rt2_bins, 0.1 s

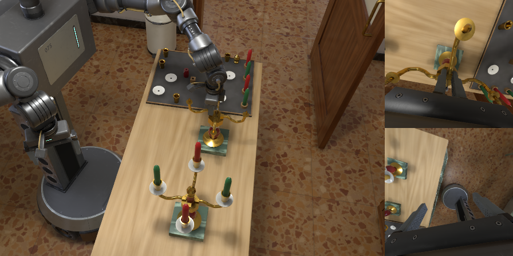R 360 -359 1240, 0 0 -100, -72 -70 0, 110. L 649 167 1035, 0 0 -100, -25 97 0, 13. Base. Camera 950 -783 2200, -23 57 -79, 91 41 4

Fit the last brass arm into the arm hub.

0 128 128 128 128 128 128 0 128 128 128 128 128 128 254 128 128 128
